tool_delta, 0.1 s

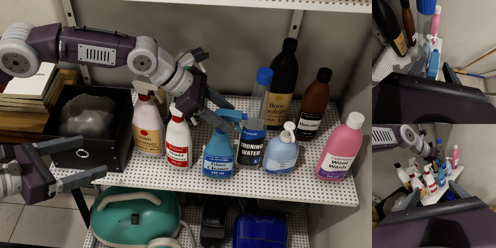R -200 610 455, 72 37 58, 63 0 -78, 88. L 101 671 618, 74 67 -8, -10 0 -99, 56. Camera 913, 0 75 66, 100 0 0

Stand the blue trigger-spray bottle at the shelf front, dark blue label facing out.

R500500500 L518502485500504500500
